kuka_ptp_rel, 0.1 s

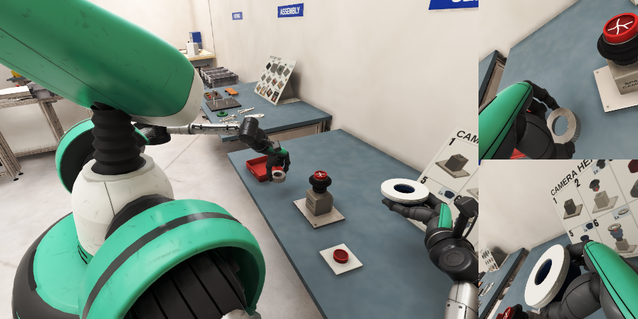R joints 20 47 -7 103 97 -37 42, 580 -204 187, 19 97 -18, 98 -20 -8, 68, tips 17 13 125, 25 89 126, 4 103 125, -12 103 122, -28 101 104. L joints 81 55 -77 114 49 -74 61, 542 169 99, -1 0 -100, -100 0 1, 33, tips 15 -13 124, 15 -77 125, 6 -45 62, -10 -43 56, -22 -42 51. Torso joints 220. Base. Camera 19 -399 596, 47 73 -49, 81 -58 -8

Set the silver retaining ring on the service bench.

R: GRIP(53.2)
L: PTP_REL {A1 -1.92, A2 -0.09, A3 -0.81, A4 -0.67, A5 -2.35, A6 0.90, A7 1.75}
L: GRIP(17.9)
